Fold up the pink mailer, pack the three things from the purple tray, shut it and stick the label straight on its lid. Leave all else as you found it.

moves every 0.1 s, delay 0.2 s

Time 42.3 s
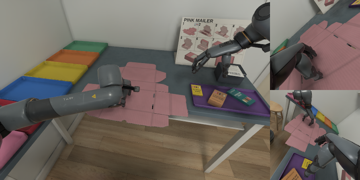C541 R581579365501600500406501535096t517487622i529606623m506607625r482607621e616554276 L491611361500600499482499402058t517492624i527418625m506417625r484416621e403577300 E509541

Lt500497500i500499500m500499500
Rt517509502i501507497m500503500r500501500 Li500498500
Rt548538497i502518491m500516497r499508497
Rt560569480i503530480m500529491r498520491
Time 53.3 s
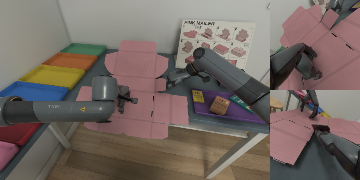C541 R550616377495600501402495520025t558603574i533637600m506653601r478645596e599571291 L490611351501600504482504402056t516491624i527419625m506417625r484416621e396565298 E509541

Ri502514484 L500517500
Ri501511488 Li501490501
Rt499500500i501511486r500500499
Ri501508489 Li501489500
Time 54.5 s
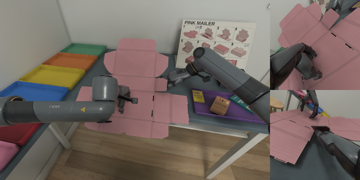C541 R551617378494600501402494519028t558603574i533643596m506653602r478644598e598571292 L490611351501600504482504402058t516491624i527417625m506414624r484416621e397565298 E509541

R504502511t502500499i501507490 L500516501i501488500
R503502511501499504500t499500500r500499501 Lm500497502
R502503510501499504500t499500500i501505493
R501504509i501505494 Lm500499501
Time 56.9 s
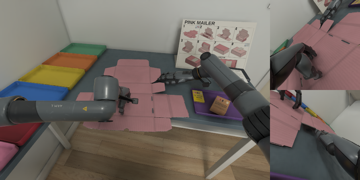C541 R559625396477597511412475540029t558603574i534646593m506652604r478645597e583571299 L490613350500600500481500402057t517490623i527416625m506417625r484416621e397566298 E509541

R501484504i500498502
R502479499500499499500m500502496
R500476495499498499500m500502496 Lt499501500m500503500
R499477493499498499500m500503496 Lt499501500m500502500
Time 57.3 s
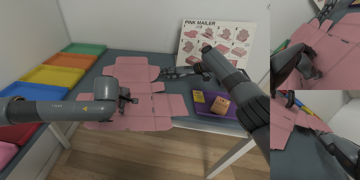C541 R560618398479597511413476542027t558603574i533643597m506651603r478645597e583568300 L490613351500600501481501402057t517490623i527416625m506417625r484416621e397566298 E509541

R499479492500497499500m500502498
R499480492500497500500m500503497
R499482491499497500500m500502498 Lm500501500
R499484490499497499500m500502498
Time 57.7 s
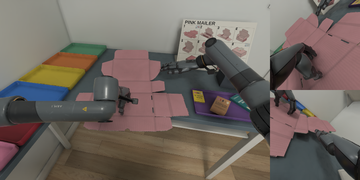C541 R560608395480598510411478539027t558603574i533642597m506651603r478645597e590567297 L490613350500600501481501402058t516491624i527416625m506417625r484416621e397566298 E509541

R499485490500497499500
R500487489500497500500
R499490491500497500500 Lm500500501
Rm500502498 Lt500499500
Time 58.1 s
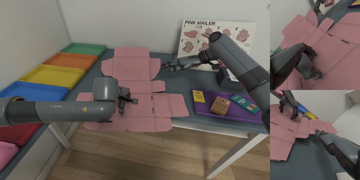C541 R560601390482598508409480536028t558603574i533642597m506652602r478645597e596566294 L490613350501600501481501402058t516491623i527416625m506417624r484416621e397566297 E509541

Rm500501500
Rm500500501 Lt501500500
Lm500500501
hold
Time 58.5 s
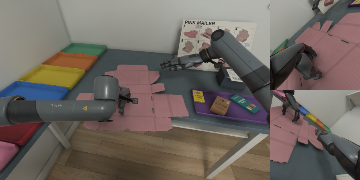C541 R560600389482598508408480535029t558603574i533642597m506654600r478645597e596566294 L490613350500600500481500402058t516491623i527416625m506417625r484416621e397566298 E509541

Lm500499500
hold
R500501502
Lt501500501
hold
Li500501500m500499501
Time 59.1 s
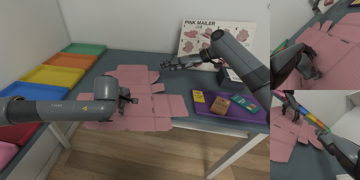C541 R560600390482598508408480535028t558603574i533642597m506653601r478645597e596566294 L490613350500600500481500402058t516490623i527416625m506416624r484416621e397566298 E509541

R501501500
R507505497499500499500
R515510493499501498500
R519515490499501498500 Lm500498501
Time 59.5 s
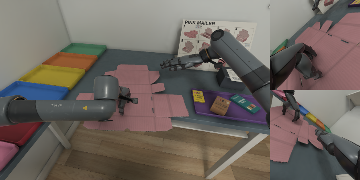C541 R561601389482598507408481535028t558603574i533642597m506653601r478645597e597566293 L490613350500600499481499402057t516490624i527416625m506416625r484416621e397566298 E509541

R519517488499500498500
R519518486498500497500 Lt502501500
R519520485498501496500
R516521483498501497500
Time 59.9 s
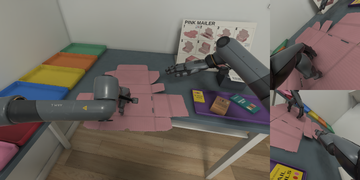C541 R569608383486599506408485536028t558603574i533642597m506653601r478645597e603570288 L490613350500600499481499402057t516490624i527416625m506416625r484416621e397566298 E509541

R514522481498502497500e519507480
R511522481499502497500e518506480 Le500499500
R507522483499502497500e513507483 Lt502501499m500497500
R503522488e508507488 Lt502502499
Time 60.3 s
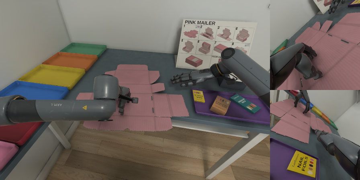C541 R576617375492600504408491538028t558603574i533642597m506653601r478645597e611573280 L490613350500600499481499402057t517490624i527416625m506416625r484416621e397565298 E509541

R501523493
R500515495
R499506494
R500502492 Lt500500501
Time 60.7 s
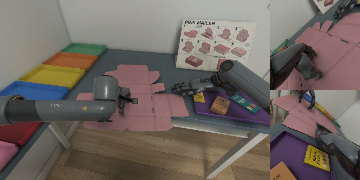C541 R577625371493600504409492540029t558603574i533642597m506654600r478645597e613576275 L490613350500600500481500402059t518492623i527416625m506416624r484416621e397565298 E509541

R501501491m500498502
R502502490 Lm500498501
R503502490m500498502 Lt499500500
R503502491 Lt499500500
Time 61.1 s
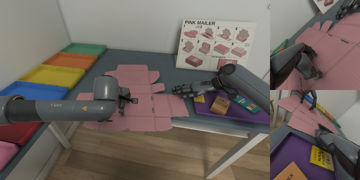C541 R577625367493600504409492540029t558603574i533643595m506654600r478645597e616577272 L490613350500600499481500402059t518491624i527416625m506416624r484416621e397565298 E509541

R503502491m500497503
R503502490
R503502490i500499502m500497503 Lt499500500
R503502490
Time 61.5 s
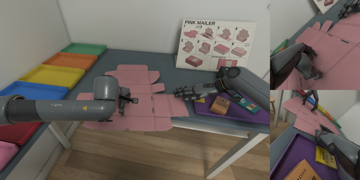C541 R578625362492600505409491540029t558603574i533643595m506654600r478645597e619576267 L490613350500600500481500402059t518491624i527416625m506416624r484416621e397565298 E509541

R503502491m500497504 Lt498499500
R503502492i500499501 Lm500498501
R502502493i500500499 Li500499499
R501502495i500499501 Lt500498500
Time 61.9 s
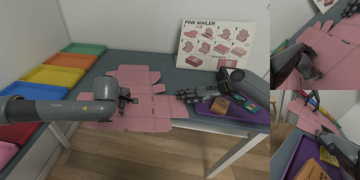C541 R579625358493600505409491540029t558603574i533643596m506654600r478645597e621576264 L490613350500600500481500402059t516492623i527417625m506416624r484416621e397565298 E509541

Ri500499501m500496505 Lt501498500i500498500
Li500499500
R500502500499499499500m500495505 Lt502497500
Rm500495505 Li500501500
R501503497m500496504 Lt503496501
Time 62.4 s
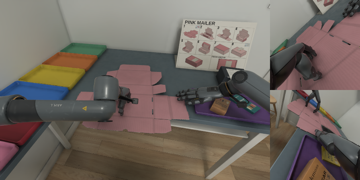C541 R580625357492600504409491540029t558603574i533643596m506654600r478645597e622576262 L490613350500600500481500402060t515492623i527415624m506416624r484416621e397565298 E509541

R502504494m500495505
R502504491
R502504490m500495506 Lt504495500
R502503489i500499501m500494506 Lt503498500
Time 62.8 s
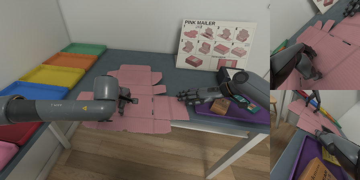C541 R580625356492600504409491540029t558603574i533643596m506654600r478645597e623575260 L490613350500600499480499402059t515492624i527416624m506417624r484416621e397565298 E509541

R501503489m500494507 Lt501496500i500503500m500501500
R501503489 Lt501491500i500505500m500502500
R501504491 Lt501491500
R501504494 Li500503500
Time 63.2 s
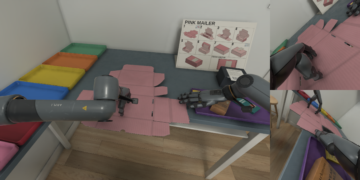C541 R581625351492600505409491540028t558603574i533643596m506653601r478645597e625574256 L490613350500600499481499402060t516494624i527417624m506417624r484416621e397565298 E509541

Re501496500 Lt502492500i500501500
Lt502493500m500500501
Lt502494500
R500502499 Lt502495500i500499500m500499500
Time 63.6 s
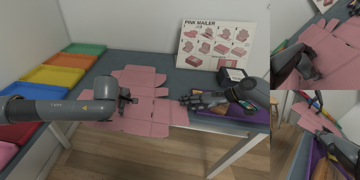C541 R581625349492600505409491541028t558603574i533643596m506653601r478645597e626573254 L490613350500600499480499402059t515494624i527419624m506418624r484416621e397565298 E509541

R500494500499499499500 Lt502496500
R500485500
R500481501500499500500 Lt502496500
R500482504501500501500m500502498 Li500498501
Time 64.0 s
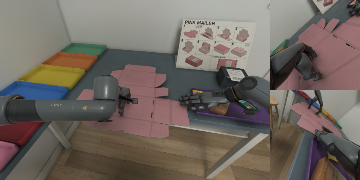C541 R581623349492600504409491541026t558603574i533642597m506650605r478645597e626572254 L490613350500600499480499402059t515494623i527419624m506418624r484416621e397565298 E509541

R500489509501501502500i500500499m500504495 L499505501501499500500t502497501
R499495515501502503500m500504495 L499505500503499500500
R498498522502502504500m500503497 L500505500504499500500t502497500
R499499528502501504500i500501500 L500505500504499499500t502495500i500499500
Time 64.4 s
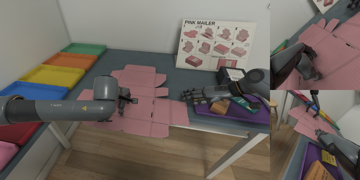C541 R581617351490599505410489542027t558603574i533642597m506651604r478645597e625571256 L490613350501600501481501402059t515494623i527419625m506417624r484416621e397565298 E509541

R498501531502501505500i500500501 L499505500505500499500t502491500i500501500m500501500
R496504532502502505500i500500501 L499504500506500499500t502492500
R496509532503501504500 L499504500506499499500t502493500i500500499
R496512532503500504500 L499504500506499499500t502494500i500499500
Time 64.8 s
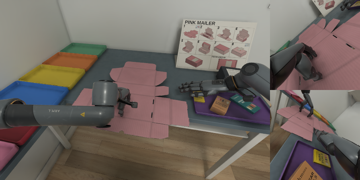C541 R579616363483598508412481543028t558603574i533643597m506653601r478645597e620576266 L490613349502600508481508402059t515494623i527419625m506417624r484416621e396566296 E509541

R494516530503500505500e480507524 L499504500506500500500t502495500m500499500
R493518527503500505500 L499503500506500499500
R490519525503500504500 L499503500505500499500t501498500i500499500
R485520523503498504500 L499503500505500499500i500498500
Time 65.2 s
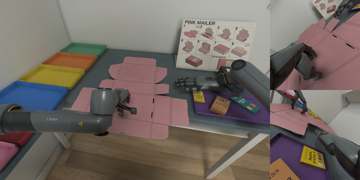C541 R577622376475596512414473542028t558603574i533643597m506653602r478645597e610579277 L490613349503598517481517403057t516492623i527419625m506418624r484416621e394568294 E509541

R480514519502497502500 L500503500505499499500
R476508515501498501500 L500503500504499499500
R475504514501498500500 L500503500503500500500
R475502513500498500500 Lt501499500
